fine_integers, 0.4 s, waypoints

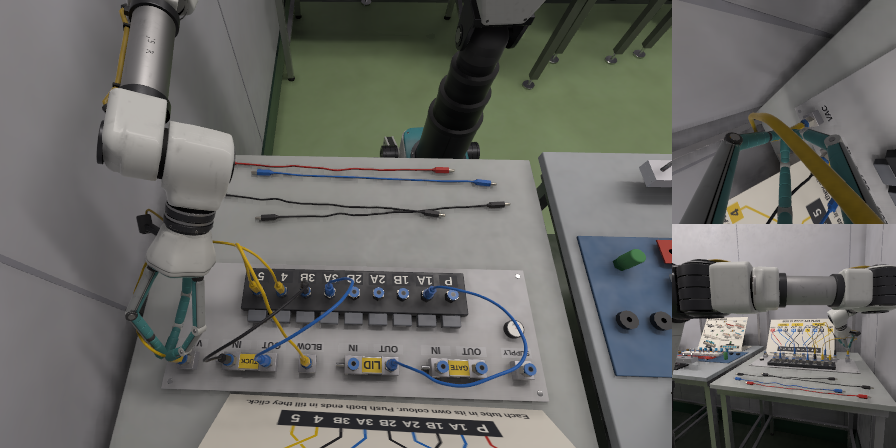R 692 -635 101, 66 -32 -67, -16 82 -55, 0, tips 0 -3 200, 2 4 200, -5 5 200. Base. Camera 762 -381 654, -43 0 -90, 3 100 -1
69154,-63549,10072,-4654,23578,-6406,0,0,-298,20027,181,439,19965,-536,537,20041,0,0,0

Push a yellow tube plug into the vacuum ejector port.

69256,-63628,10165,-5050,25479,-5158,723,0,1002,19527,-969,-561,19415,814,-463,19390,11,-2,-2
